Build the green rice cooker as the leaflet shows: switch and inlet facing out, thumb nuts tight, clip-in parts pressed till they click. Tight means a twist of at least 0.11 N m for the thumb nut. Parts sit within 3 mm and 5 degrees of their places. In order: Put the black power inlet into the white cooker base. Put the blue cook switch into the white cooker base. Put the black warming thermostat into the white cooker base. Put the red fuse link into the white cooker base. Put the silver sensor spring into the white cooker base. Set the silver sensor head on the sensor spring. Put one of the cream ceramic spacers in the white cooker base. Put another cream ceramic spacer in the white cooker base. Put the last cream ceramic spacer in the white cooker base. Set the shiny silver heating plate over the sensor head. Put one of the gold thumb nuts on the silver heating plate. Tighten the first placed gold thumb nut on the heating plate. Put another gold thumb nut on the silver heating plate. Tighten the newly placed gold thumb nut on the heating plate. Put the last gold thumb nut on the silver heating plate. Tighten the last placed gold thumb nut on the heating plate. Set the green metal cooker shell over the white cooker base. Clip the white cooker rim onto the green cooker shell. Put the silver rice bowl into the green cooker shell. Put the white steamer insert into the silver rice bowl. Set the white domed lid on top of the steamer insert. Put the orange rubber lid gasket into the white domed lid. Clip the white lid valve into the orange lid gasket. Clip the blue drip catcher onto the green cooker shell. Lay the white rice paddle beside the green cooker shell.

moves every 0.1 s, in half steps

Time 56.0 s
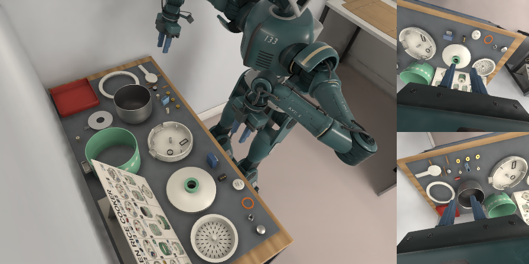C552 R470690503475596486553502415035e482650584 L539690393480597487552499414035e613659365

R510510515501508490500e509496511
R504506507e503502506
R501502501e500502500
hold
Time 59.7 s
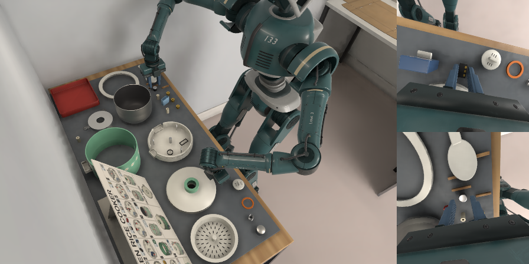C552 R456753515501600498586500551035e479667580 L534758392532593519551500414018e589685371

hold
hold
hold
L500488500
L497468500499498501500
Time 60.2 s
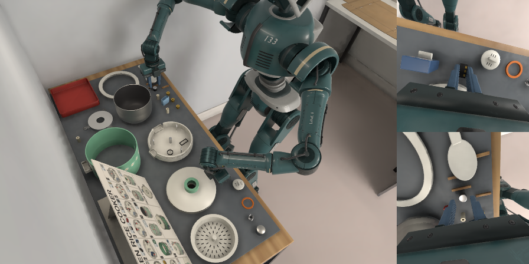C552 R456753515501600498586500551035e479667580 L534756392532593519551500414017e589685371

L485446505496490502500
L468430511494478503500
L445426520492466503500
L427434528490452505500
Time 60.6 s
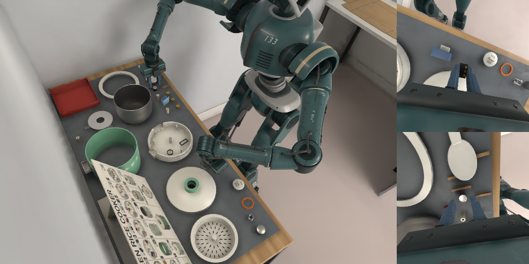C552 R456753515501600498586500551035e479667580 L526742395526594519566497425017e587681370

L415454533490440507500e452484510
L409480533490436507500
L409498533493436507500
L408504534496434507500
